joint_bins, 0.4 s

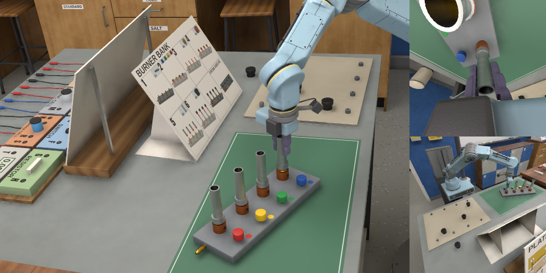R joints -15 52 52 82 -65 79 -6, 493 402 113, 0 0 -100, 83 -56 0, 21. Torso joints 517. Base. Camera 257 1522 860, 31 -80 -52, -95 -30 -11

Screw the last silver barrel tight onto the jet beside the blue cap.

123 125 118 125 138 125 184 44 128 128 128 128
